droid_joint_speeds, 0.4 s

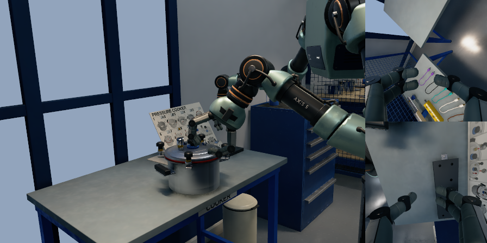R joints 10 47 78 46 -92 29, 448 -538 184, 0 0 -100, 79 -61 0, 34, tips 0 -26 145, 12 25 146, -12 25 147. L joints -12 28 141 19 -90 21, 438 281 319, 58 0 -81, -81 0 -58, 25, tips 0 22 130, 12 -20 131, -12 -20 130. Torso joints 943. Base. Camera 322 1064 556, 20 -96 -20, -98 -20 -4

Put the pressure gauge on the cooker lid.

[0.00, 0.01, -0.04, 0.02, 0.03, -0.03, 0.73, 0.000, 0.000, 0.000, 0.000, 0.000, 0.000, 0.000, 0.000, 0.000, 0.02, -0.14, 0.02, -0.09, -0.07, -0.10, 0.80, 0.000, 0.000, 0.000, 0.000, 0.000, 0.000, 0.000, 0.000, 0.000, 0.000, -0.011, -0.054, 0.037]
